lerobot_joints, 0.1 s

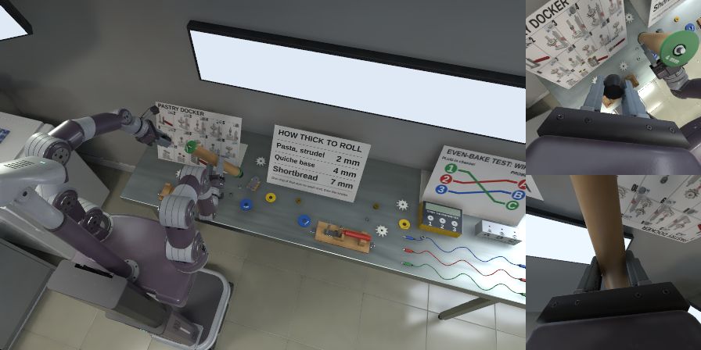R joints -7 19 83 85 -1 -109 -29, 478 -129 247, 96 15 22, -3 88 -47, 44. L joints -10 -2 19 108 30 35 122, 445 56 368, 33 -35 -88, -72 -69 0, 34. Torso joints 835. Base. Camera -223 -564 1474, 48 16 -86, 28 -96 -2
{"right_j1.pos": -7.5, "right_j2.pos": 18.7, "right_j3.pos": 83.2, "right_j4.pos": 84.5, "right_j5.pos": -1.4, "right_j6.pos": -109.2, "right_j7.pos": -28.7, "right_grip.pos": 46, "left_j1.pos": -10.0, "left_j2.pos": -2.4, "left_j3.pos": 18.7, "left_j4.pos": 108.2, "left_j5.pos": 29.9, "left_j6.pos": 35.3, "left_j7.pos": 122.3, "left_grip.pos": 36, "t1.pos": 834.7, "forward.pos": 0.0, "left.pos": 0.0, "turn_left.pos": 0.0}

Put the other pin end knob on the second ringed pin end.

{"right_j1.pos": -7.5, "right_j2.pos": 18.6, "right_j3.pos": 83.2, "right_j4.pos": 84.5, "right_j5.pos": -1.5, "right_j6.pos": -109.3, "right_j7.pos": -28.8, "right_grip.pos": 35, "left_j1.pos": -15.1, "left_j2.pos": -2.8, "left_j3.pos": 13.1, "left_j4.pos": 105.8, "left_j5.pos": 27.3, "left_j6.pos": 42.4, "left_j7.pos": 142.8, "left_grip.pos": 0, "t1.pos": 834.8, "forward.pos": 0.0, "left.pos": 0.0, "turn_left.pos": 0.0}
